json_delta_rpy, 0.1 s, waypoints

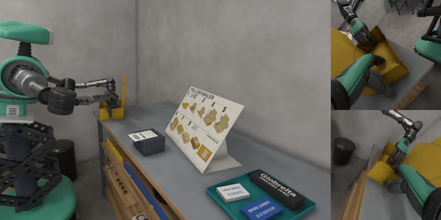R 482 -151 808, 8 18 -98, 31 93 20, 5, tips 16 51 121, 21 71 125, 4 71 123, -12 72 121, -28 75 108. L 546 49 798, 1 1 -100, 32 95 1, 96, tips 16 8 123, 21 -106 124, 4 -106 125, -13 -107 122, -28 -103 103. Base. Camera 113 -1310 1224, 54 79 -29, 83 -56 4

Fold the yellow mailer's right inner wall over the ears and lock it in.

{"right": {"position": {"x": 0.7, "y": -0.7, "z": -11.4}, "rotation": {"roll": 0.2, "pitch": 0.7, "yaw": -0.6}, "grip": 0.01, "thumb": {"thumb_x": 0.0, "thumb_y": 8.1, "thumb_z": -3.6}, "index": {"index_x": 0.0, "index_y": -2.8, "index_z": -0.2}, "middle": {"middle_x": -0.5, "middle_y": -0.1, "middle_z": 0.6}, "ring": {"ring_x": 0.1, "ring_y": -1.8, "ring_z": -0.6}, "little": {"little_x": 1.0, "little_y": -3.1, "little_z": 0.2}}, "left": {"position": {"x": 0.7, "y": 3.3, "z": -11.5}, "rotation": {"roll": 2.1, "pitch": -0.2, "yaw": 0.1}, "grip": 0.88, "thumb": {"thumb_x": 0.2, "thumb_y": -0.9, "thumb_z": 0.3}, "index": {"index_x": 0.0, "index_y": 0.2, "index_z": 0.1}, "middle": {"middle_x": 1.2, "middle_y": 11.0, "middle_z": 2.3}, "ring": {"ring_x": 0.0, "ring_y": -0.2, "ring_z": -0.1}, "little": {"little_x": -0.3, "little_y": -1.3, "little_z": -1.1}}, "base": {"forward": -0.1, "left": 0.0, "turn_left": 0.0}}
